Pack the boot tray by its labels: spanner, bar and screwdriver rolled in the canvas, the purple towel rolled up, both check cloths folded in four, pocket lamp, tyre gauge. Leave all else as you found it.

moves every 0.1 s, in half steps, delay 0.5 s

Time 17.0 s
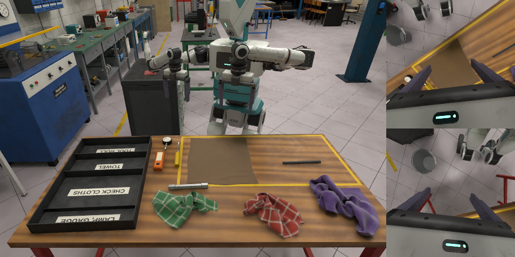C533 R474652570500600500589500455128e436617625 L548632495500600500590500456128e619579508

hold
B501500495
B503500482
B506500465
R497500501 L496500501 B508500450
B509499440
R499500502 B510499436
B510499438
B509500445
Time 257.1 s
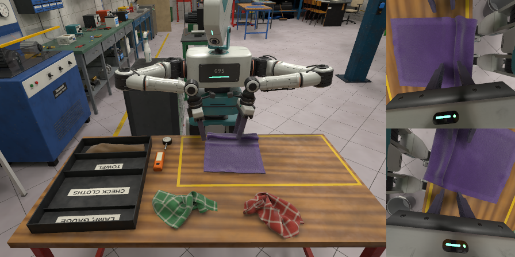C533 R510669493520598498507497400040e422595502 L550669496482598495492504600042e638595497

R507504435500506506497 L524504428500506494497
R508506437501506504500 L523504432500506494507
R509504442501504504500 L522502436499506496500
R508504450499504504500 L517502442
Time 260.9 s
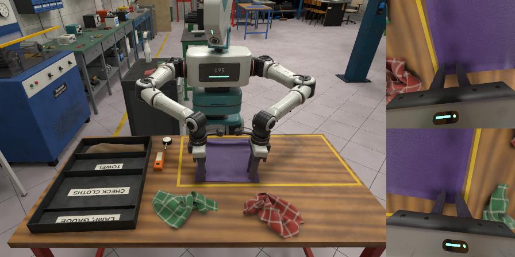C533 R507679437509600500494501400030e447602488 L555679435491600501506499600030e615602485

hold
R499496502 L502492501500498500500
R499486504 L501482503
R499476508500498500500 L503474505
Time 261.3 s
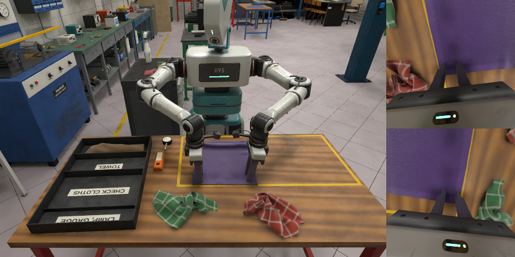C533 R504679432509600500494501400030e448603487 L552679431491600501506499600030e611603484

R499472508 L502472507500498500500
R501474511500498500500 L503474509
R504480514500498500500 L504480512500498500500
R505488523498498499500 L506488521
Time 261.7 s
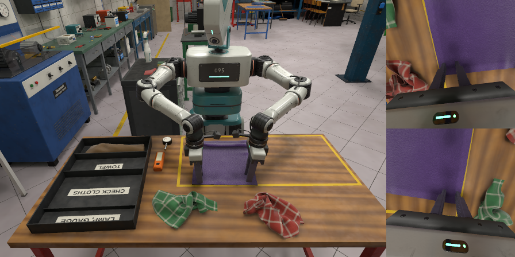C533 R503679432508600500494500400030e448602487 L552679431491600501506500600030e611603484

R505492535 L503494535497500501500
R505494554496500501500 L506496553496500501500
R508494572494500500500 L509498568496500501500
R507496587494500500500 L509498585494500500500
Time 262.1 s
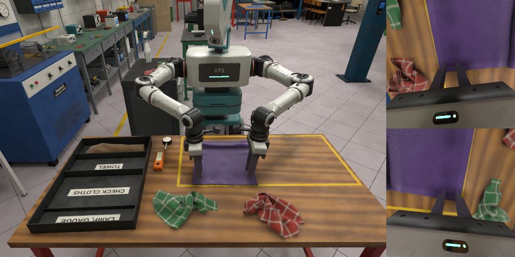C533 R503674434508600500495500400030e446600488 L553673433491600501504500600030e614600484

R507498597496500501500 L509498598494500500500
R509500606496500501500 L511496605496500501500
R508500608496500501504 L511496607496500501504
R509498604496500501500e480486515 L509496606496500499500
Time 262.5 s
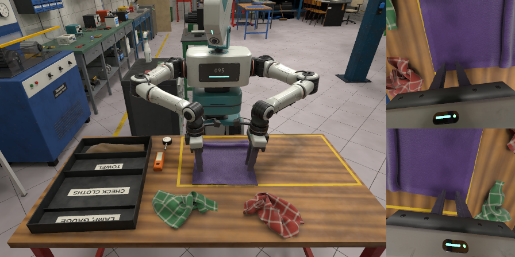C533 R504672442508600498496498400030e440598490 L554671440491600498503502600030e621598487

R509498600496500501500 L508498602496500499500e527486522
R508498589496500501497 L508498589496500501497e521488518
R506498578 L506498576e513494511
R505500561500500500500 L504500558500500500500
